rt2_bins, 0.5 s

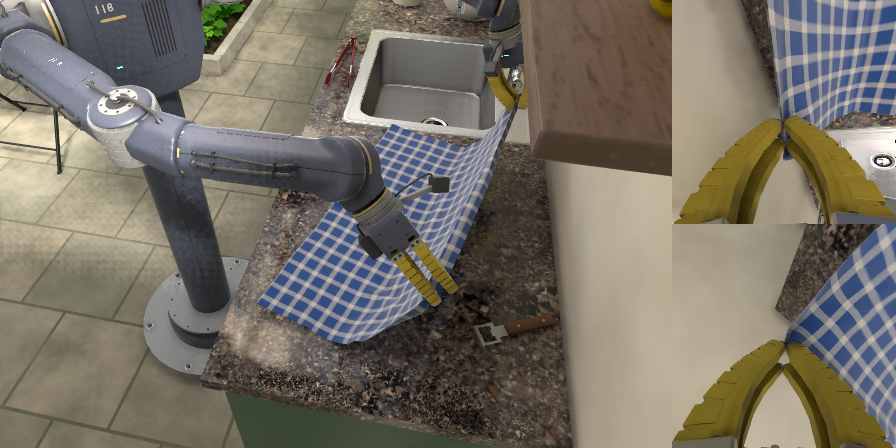R 919 114 207, 68 28 -68, -71 47 -53, 0. L 645 612 187, 36 19 -91, -81 -43 -40, 1. Camera 1191 -277 837, -55 40 -73, 59 81 0

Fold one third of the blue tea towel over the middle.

0 115 132 80 42 123 215 253 129 131 85 107 168 119 253
